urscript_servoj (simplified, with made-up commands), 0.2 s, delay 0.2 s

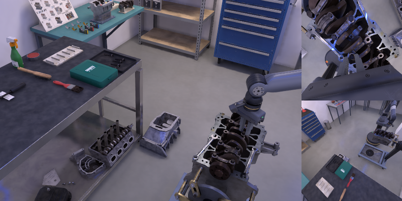R joints -20 40 66 0 75 137, 552 181 1041, -1 -1 -100, 89 -45 0, 22. Torso joints 530. Base. Camera 490 1181 1864, 36 -72 -60, -89 -46 2
servoj([-0.3559, 0.6925, 1.1526, -0.0086, 1.3042, 2.3949])
rq_move(205)
set_torso([0.530])
set_base([0.000, 0.000, 0.0000])

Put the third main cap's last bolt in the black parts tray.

servoj([-0.3565, 0.7025, 1.1659, -0.0086, 1.2803, 2.3976])
set_base([0.000, 0.000, -0.0002])
